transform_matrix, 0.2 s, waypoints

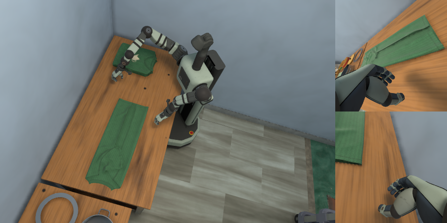R 555 -270 97, -22 -2 -98, 98 1 -22, 37, tips 13 14 104, 17 64 105, 4 64 105, -10 65 102. L 391 195 115, -14 0 -99, -99 -1 14, 38, tips 13 -14 105, 18 -65 105, 3 -64 106, -10 -65 102. Base. Camera 890 818 1693, -32 -37 -87, -90 41 16
right matrix: -0.011 0.976 -0.218 0.555 1.000 0.008 -0.016 -0.270 -0.014 -0.218 -0.976 0.097; gripper: 0.037; thumb: 0.013 0.014 0.104; index: 0.017 0.064 0.105; middle: 0.004 0.064 0.105; ring: -0.010 0.065 0.102
left matrix: 0.013 -0.990 -0.140 0.391 -1.000 -0.012 -0.003 0.195 0.002 0.140 -0.990 0.115; gripper: 0.038; thumb: 0.013 -0.014 0.105; index: 0.018 -0.065 0.105; middle: 0.003 -0.064 0.106; ring: -0.010 -0.065 0.102
base: 0.000 0.000 0.000

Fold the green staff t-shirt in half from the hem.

right matrix: -0.179 0.968 -0.176 0.559 0.984 0.177 -0.031 -0.237 0.001 -0.179 -0.984 0.093; gripper: 0.031; thumb: 0.013 0.017 0.105; index: 0.017 0.062 0.106; middle: 0.004 0.062 0.105; ring: -0.010 0.063 0.102
left matrix: 0.106 -0.987 -0.119 0.402 -0.994 -0.107 0.000 0.157 -0.013 0.118 -0.993 0.108; gripper: 0.033; thumb: 0.013 -0.016 0.105; index: 0.018 -0.062 0.105; middle: 0.003 -0.062 0.105; ring: -0.010 -0.063 0.102
